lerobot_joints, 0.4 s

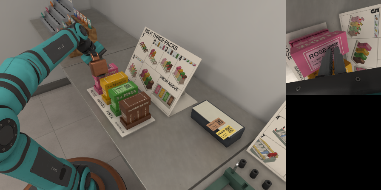R joints -52 -23 121 -28 63 149, 398 284 148, 53 1 -85, 85 2 53, 6. Base. Camera 80 -555 694, 42 64 -64, 84 -54 0
{"j1.pos": -52.1, "j2.pos": -23.2, "j3.pos": 121.1, "j4.pos": -27.5, "j5.pos": 63.4, "j6.pos": 149.5, "grip.pos": 5, "forward.pos": 0.0, "left.pos": 0.0, "turn_left.pos": 0.0}

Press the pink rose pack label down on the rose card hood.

{"j1.pos": -54.0, "j2.pos": -24.2, "j3.pos": 121.1, "j4.pos": -27.7, "j5.pos": 65.4, "j6.pos": 150.6, "grip.pos": 8, "forward.pos": 0.1, "left.pos": -0.2, "turn_left.pos": 0.0}
